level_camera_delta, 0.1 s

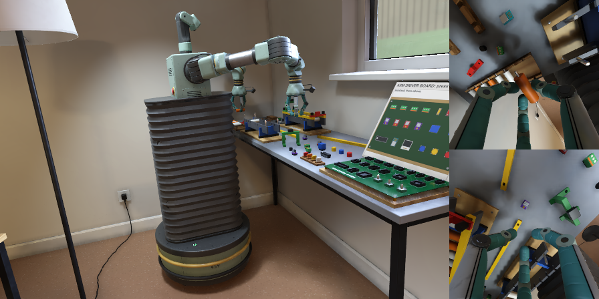R 338 233 1537, 1 100 0, -96 1 -27, 30, tips 0 -23 147, 20 12 147, -20 12 147. L 74 233 1946, -3 99 14, 26 14 -96, 20, tips 0 22 147, 13 -10 145, -13 -10 144. Base. Camera 1093, -2 24 97, 100 10 0

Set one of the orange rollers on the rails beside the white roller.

R500500500500500500501i500500500m500500500 L528469435494500498485t500495498i500503499m500502499 B500500500
